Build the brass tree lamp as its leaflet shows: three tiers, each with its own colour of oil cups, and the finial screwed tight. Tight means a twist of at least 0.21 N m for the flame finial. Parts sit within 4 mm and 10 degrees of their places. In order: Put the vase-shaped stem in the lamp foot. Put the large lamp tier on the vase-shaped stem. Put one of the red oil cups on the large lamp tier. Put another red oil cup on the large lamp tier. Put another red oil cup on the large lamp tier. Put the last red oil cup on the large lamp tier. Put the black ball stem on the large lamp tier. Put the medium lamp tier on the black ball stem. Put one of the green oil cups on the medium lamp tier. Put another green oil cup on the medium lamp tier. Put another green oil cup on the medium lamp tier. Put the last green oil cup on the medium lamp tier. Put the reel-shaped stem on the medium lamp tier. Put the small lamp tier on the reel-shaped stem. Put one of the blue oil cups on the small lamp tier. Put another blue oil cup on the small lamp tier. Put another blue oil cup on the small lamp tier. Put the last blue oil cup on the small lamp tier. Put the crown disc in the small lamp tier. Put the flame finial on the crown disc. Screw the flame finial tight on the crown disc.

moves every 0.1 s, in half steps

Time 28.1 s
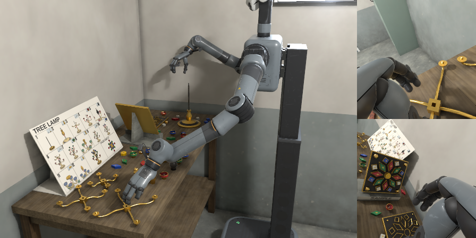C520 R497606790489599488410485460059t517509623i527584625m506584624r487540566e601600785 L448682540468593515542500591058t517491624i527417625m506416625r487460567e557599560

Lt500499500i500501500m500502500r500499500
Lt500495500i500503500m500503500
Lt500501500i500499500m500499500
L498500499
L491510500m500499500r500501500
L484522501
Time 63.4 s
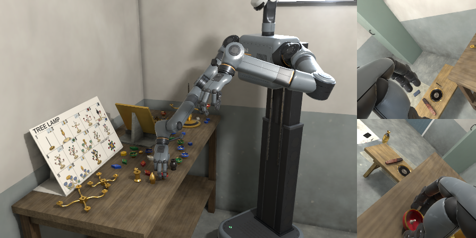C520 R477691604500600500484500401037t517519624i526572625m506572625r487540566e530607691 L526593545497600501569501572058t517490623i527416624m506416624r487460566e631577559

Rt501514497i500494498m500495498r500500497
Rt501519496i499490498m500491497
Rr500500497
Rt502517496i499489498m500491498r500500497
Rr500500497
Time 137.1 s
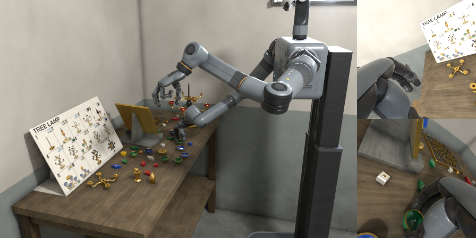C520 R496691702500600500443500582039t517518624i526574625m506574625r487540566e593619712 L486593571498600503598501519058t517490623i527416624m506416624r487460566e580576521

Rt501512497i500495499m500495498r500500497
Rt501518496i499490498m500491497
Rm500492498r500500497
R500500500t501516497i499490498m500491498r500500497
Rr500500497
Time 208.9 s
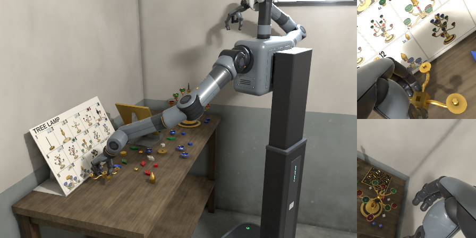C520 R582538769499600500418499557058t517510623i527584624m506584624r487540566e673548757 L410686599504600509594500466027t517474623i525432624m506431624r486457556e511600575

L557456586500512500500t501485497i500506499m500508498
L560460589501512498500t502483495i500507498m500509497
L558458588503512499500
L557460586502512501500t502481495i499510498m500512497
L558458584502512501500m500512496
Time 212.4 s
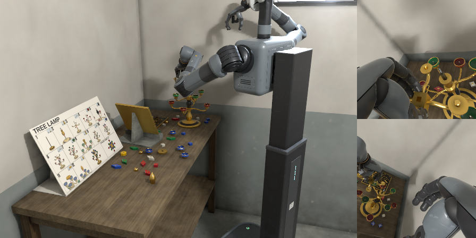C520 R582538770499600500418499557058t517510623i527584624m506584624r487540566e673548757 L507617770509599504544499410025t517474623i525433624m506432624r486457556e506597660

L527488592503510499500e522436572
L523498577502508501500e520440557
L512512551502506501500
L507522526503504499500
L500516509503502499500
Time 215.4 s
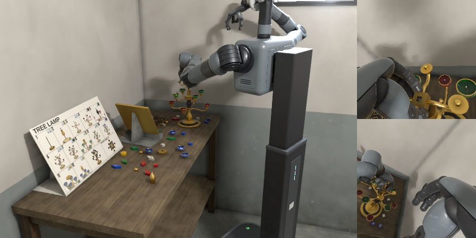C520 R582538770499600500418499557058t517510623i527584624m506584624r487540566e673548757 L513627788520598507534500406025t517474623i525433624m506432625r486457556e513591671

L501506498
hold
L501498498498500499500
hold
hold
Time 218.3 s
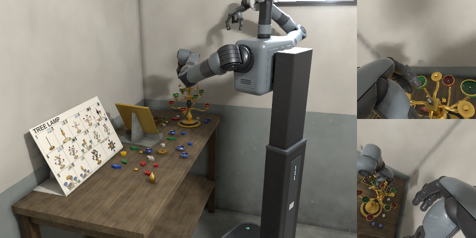C520 R582538770499600500418499557058t517510623i527584624m506584624r487540566e673548757 L509620785520598507534499406053t517488623i527419624m506419625r487460566e509590669

L459476414500492500500
L457488404500492500500
L457492404498492499500
L459494405498492499500
L461494406498494499500
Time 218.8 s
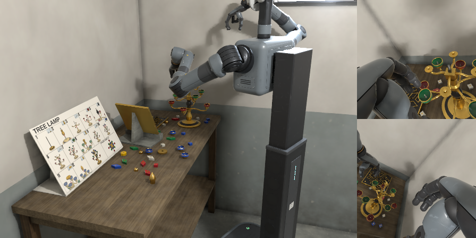C520 R582538770499600500418499557058t517510623i527584624m506584624r487540566e673548757 L498616761519598509541500409053t517488623i527419624m506419625r487460566e498598647

L462496404498494499500
L460494403498492499500
L459494405498492499500e484504413
L459494405498492499500
L459494405498492499500
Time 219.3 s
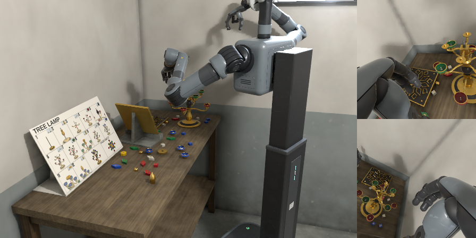C520 R582538770499600500418499557058t517510623i527584624m506584624r487540566e673548757 L487614735518598510548500412053t517488623i527419624m506419625r487460566e494601624

L459494405498494499500
L459494405498494499500
L461496406498492499500
L460494403498492499500
L460494403498492499500
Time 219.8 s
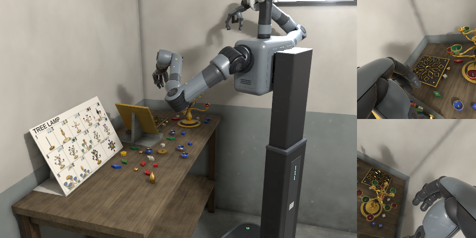C520 R582538770499600500418499557058t517510623i527584624m506584624r487540566e673548757 L476612710518598511554500416053t517488623i527419624m506419625r487460566e496600600

L459494405497492501500
L461494410497494501500
L465496419500494500500
L470496431500494500500
L477496448498496499500
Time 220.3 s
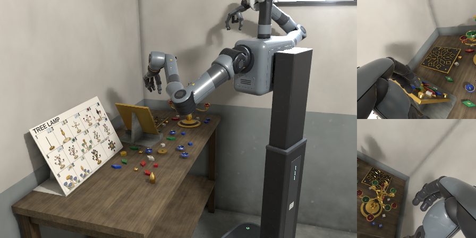C520 R582538770499600500418499557058t517510623i527584624m506584624r487540566e673548757 L465611687517598513560500420053t517488623i527419624m506419625r487460566e503597582

L485498468
hold
hold
L500500500
hold
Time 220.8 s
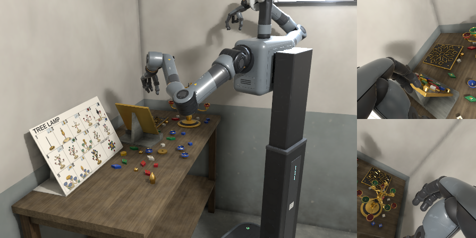C520 R582538770499600500418499557058t517510623i527584624m506584624r487540566e673548757 L463611683517598512560499420053t517488623i527419624m506419625r487460566e504596579

B500500497
B500500485
B500500466
R504500502 L503500504 B500500449
L505498507 B500500439
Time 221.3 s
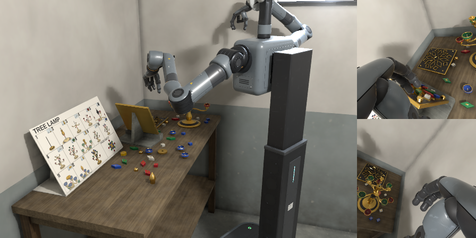C520 R593538771499600500423499564058t517510623i527584624m506584624r487540566e682548751 L467611694518598511553499415053t517488623i527419624m506419625r487460566e499596589

R507502504 B500500439
B500500445
B500500458
L496502495 B500500475
R493498496
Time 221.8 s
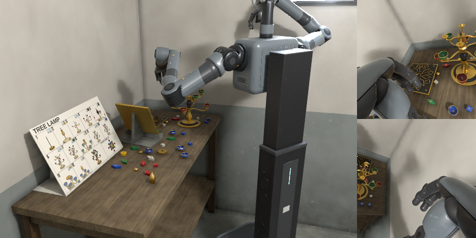C520 R617538772499600500436499577058t517510623i527584624m506584624r487540566e700549736 L479611720519598507537499407053t517488623i527419624m506419625r487460566e490596609

L496500495
hold
L500500500
R502500501
hold
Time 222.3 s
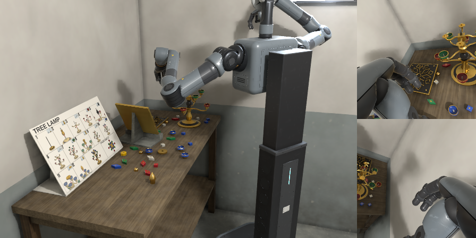C520 R616538772499600500436499577058t517510623i527584624m506584624r487540566e700548736 L478611719520598507537499407053t517488623i527419624m506419625r487460566e491596609

hold
hold
L481506497t500502500i500498500m500498500
L461512493499500502500i500497500m500497500
L447518482498498504500t500502500
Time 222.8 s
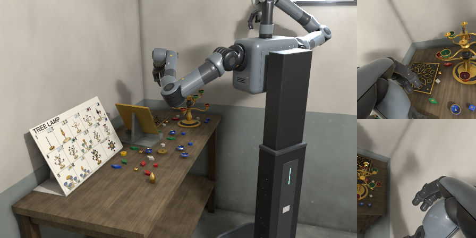C520 R616538772499600500436499577058t517510623i527584624m506584624r487540566e700548736 L475612718519598507537499407056t517489623i527417624m506417625r487460566e491596609

L442524464498498504500
L465528437497498505500
L494526416497498505500
L523520406497498505500
L540514408497498505500
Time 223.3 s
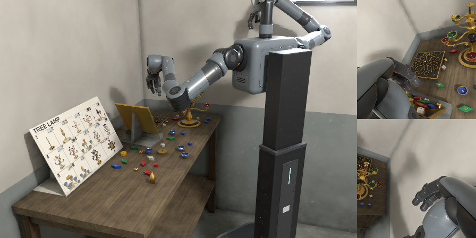C520 R616538772499600500436499577058t517510623i527584624m506584624r487540566e700548736 L468619701515599506539499408058t517490623i527416624m506416625r487460566e499597594

L547520412497498505500
L542532418497498505500
L526552428495498504500
L506570436496498503500
L487582451496498503500
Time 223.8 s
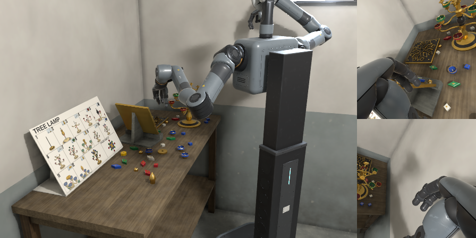C520 R616538772499600500436499577058t517510623i527584624m506584624r487540566e700548736 L476630679510599504541500409058t517490623i527416624m506416625r487460566e520600576

L475588465497498505500
L465592476497498505500
L461592484497498505500
L455590491497498505500
L453588496497498505500
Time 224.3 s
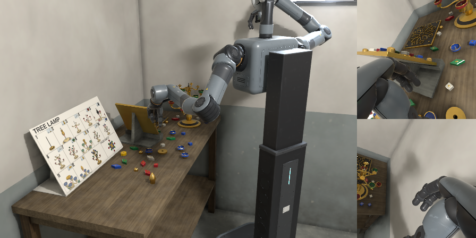C520 R616538772499600500436499577058t517510623i527584624m506584624r487540566e700548736 L466655673506600502543499410058t517490623i527416624m506416625r487460566e525603577

L451586500497498505500
L450584501499498506500
L453576503499498506500
L460566504
L471548503498498504500
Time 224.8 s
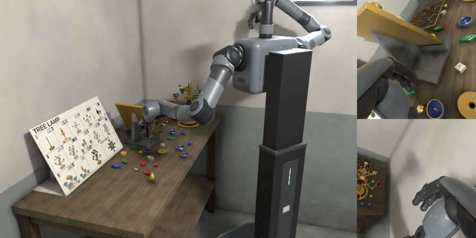C520 R616538772499600500436499577058t517510623i527584624m506584624r487540566e700548736 L454677674502600500544500410058t517490623i527416624m506416625r487460566e520610586

L480532503
L490516502
L496504500
hold
hold
hold
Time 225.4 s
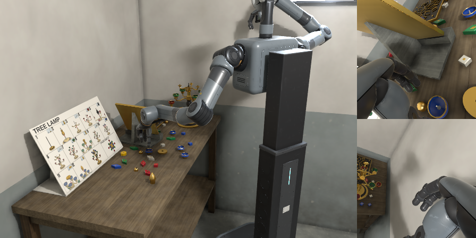C520 R616538772499600500436499577058t517510623i527584624m506584624r487540566e700548736 L451681674500600500545500411058t517490623i527416624m506416625r487460566e519611588

hold
hold
L498500499
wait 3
L506510501
L513520502502500501500
L516530504
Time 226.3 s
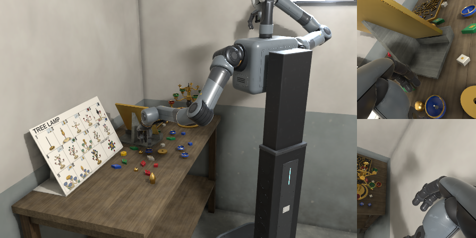C520 R616538772499600500436499577058t517510623i527584624m506584624r487540566e700548736 L452683674500600500545500411058t517490623i527416624m506416625r487460566e520612588

L517536502t500496500i500503500m500503500
L513536502500498500500t500491500i499509500m500509500
L506530501t500487500i499512500m500512500
L502522501t500493500i499508500
L499514502t500496500i500502500m500502499
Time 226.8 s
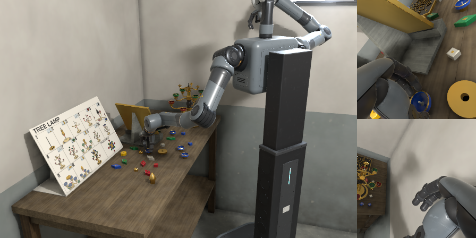C520 R616538772499600500436499577058t517510623i527584624m506584624r487540566e700548736 L455692675500600500546500411037t517480623i526427625m506427625r487460566e522615591

L500508500t501489498i500504499m500504498r500500497
Lt502482496i499507499m500507498
Lt501483496i499508499m500508498r500500497
Lt501483496i499510498m500510497r500500497
Lm500511497r500500497
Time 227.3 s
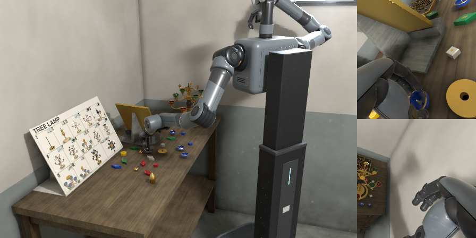C520 R616538772499600500436499577058t517510623i527584624m506584624r487540566e700548736 L455693675500600500546500411032t517476623i526428625m506427624r487460563e522615591

Lt502483496r500500497
Lt502482496r500500497
hold
Lr500499498
hold
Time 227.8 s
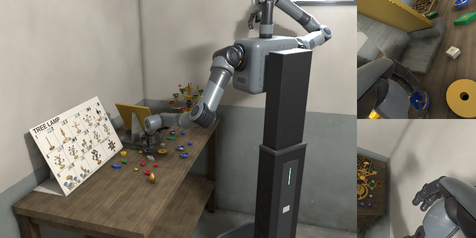C520 R616538772499600500436499577058t517510623i527584624m506584624r487540566e700548736 L455693675500600500546500411032t517477623i526429624m506428624r487459558e523615591

L500488500
L500468500r500499499
L508446502
L523428507
L545420514
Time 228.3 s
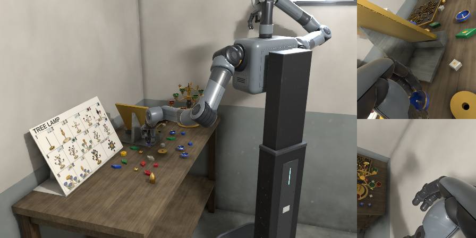C520 R616538772499600500436499577058t517510623i527584624m506584624r487540566e700548736 L458680676500600500546500411032t517477623i526429624m506428624r487458557e524613587

L560418519
L570422525
L574422527e531502487
L571424532500500500500
L569426540
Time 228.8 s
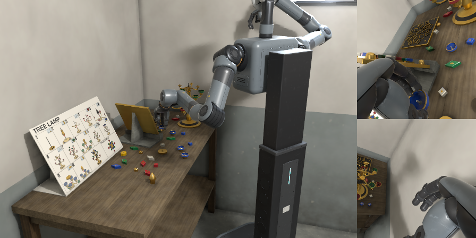C520 R616538772499600500436499577058t517510623i527584624m506584624r487540566e700548736 L477658683499600500546501411032t517477623i526429624m506428624r487458557e531612582

L562428554
L554432566
L544436576
L538440584
L531444588
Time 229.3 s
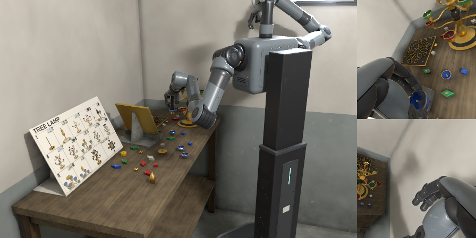C520 R616538772499600500436499577058t517510623i527584624m506584624r487540566e700548736 L490640702499600500545500411032t517477623i526429624m506428624r487458557e523618594

L525448591501500498500
L523450595
L520452598
L514454599
L512456600
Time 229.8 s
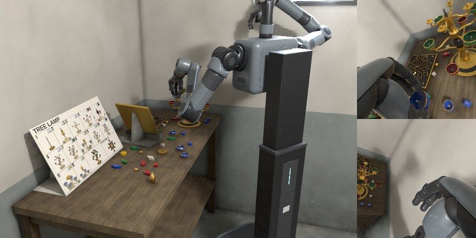C520 R616538772499600500436499577058t517510623i527584624m506584624r487540566e700548736 L495627729500600500545500411032t517477623i526429624m506428624r487458557e510621623

L513460601503500499500
L512462603
L513464601
L517466603
L519470604
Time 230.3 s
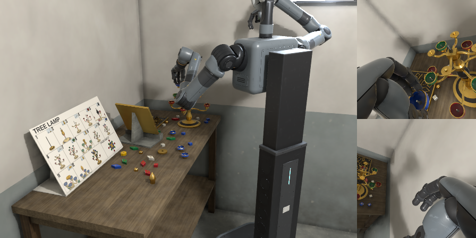C520 R616538772499600500436499577058t517510623i527584624m506584624r487540566e700548736 L500617757500600500545500411032t517477623i526429624m506428624r487458557e506615653

L523474604
L528480604
L532486604
L535494603
L540500601
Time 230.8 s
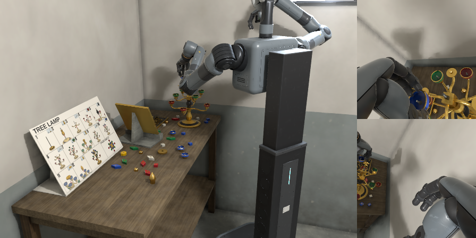C520 R616538772499600500436499577058t517510623i527584624m506584624r487540566e700548736 L508613785500600499545500411032t517477623i526429624m506428624r487458557e511603678

L545508593
L546514582e529456553
L540516563503502499500m500509498r500499499e514456539
L527514543e505464525
L517510524e502478514
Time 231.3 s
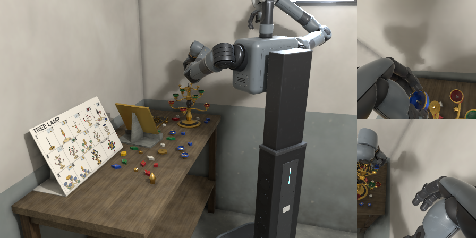C520 R616538772499600500436499577058t517510623i527584624m506584624r487540566e700548736 L519616803499600499545500410032t517477623i526429624m506428624r486457556e518590692

hold
L500504500
hold
hold
hold
L501510498502500501500
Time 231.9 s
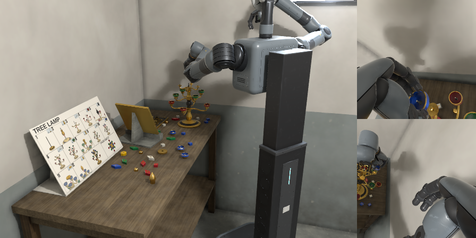C520 R616538772499600500436499577058t517510623i527584624m506584624r487540566e700548736 L519617803500600500545500410032t517477623i526429624m506428625r486457556e518589693

L504518497503500504500
L504524497
L503522499502500501500
L501522498502500501500
L501518498
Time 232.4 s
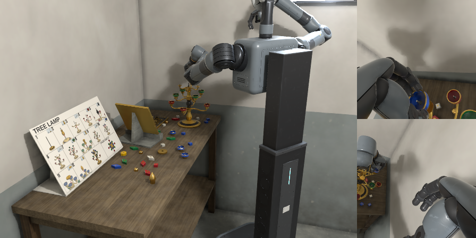C520 R616538772499600500436499577058t517510623i527584624m506584624r487540566e700548736 L520622803498600502545503411032t517477623i526429624m506428625r486457556e518593691

L500514500
L500510500
L500506500
hold
hold
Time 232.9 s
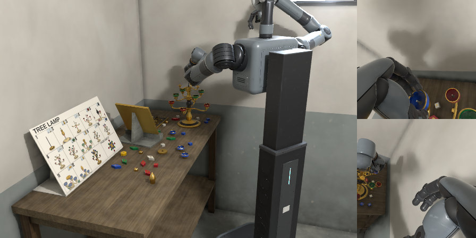C520 R616538772499600500436499577058t517510623i527584624m506584624r487540566e700548736 L520625803498600502545503411032t517477623i526429624m506428625r486457556e518594691

Lt501486497i500507499m500507498
L500500500t500495499i500502499m500503499
Lt500501500i500499500m500499500
Lt500501500i500499500m500499500
Lt500502500i500498500m500498500
Lt500502500i500498500m500498500
Lt500506500i501494500m500494500r500501502
